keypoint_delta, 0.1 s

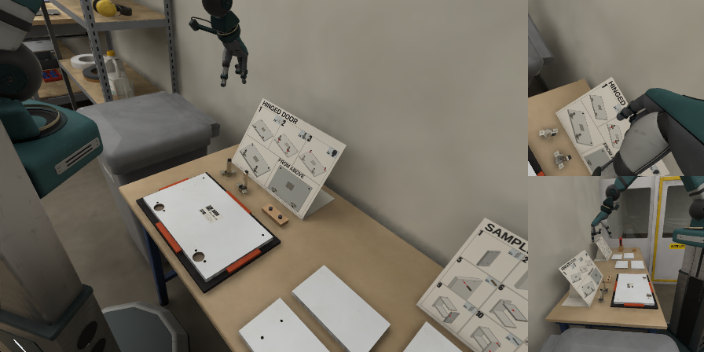R -57 347 908, -1 98 -20, 54 17 82, 64, tips 15 -7 124, 15 99 126, 6 44 74. Base. Camera 1562, 6 62 79, 100 -10 0

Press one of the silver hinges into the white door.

R492563545525484471490500468t500506500i500496500m501500500 B500500500
